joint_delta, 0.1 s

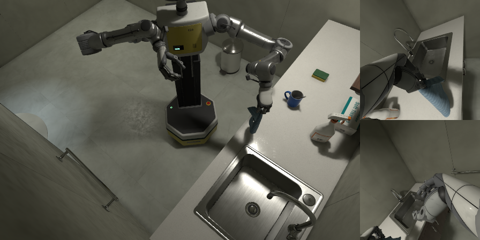R joints 101 70 -55 128 -114 73 -39, 532 -43 543, 40 77 -50, 88 -47 0, 48, tips 13 19 134, 25 83 135, 6 83 135, -11 84 131. L joints 38 68 -24 120 56 -83 46, 636 363 277, 0 0 -100, -100 4 0, 0, tips 17 -41 135, 26 -54 136, 5 -54 135, -11 -52 131. Torso joints 856. Camera 1324 -28 1404, -52 -4 -86, 7 99 -9

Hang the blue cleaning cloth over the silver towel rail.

R500500500500500500500499t500499501i500500500m500500500r500501500 L564506510504557454496501t505461480i493521490m500510495r500500500
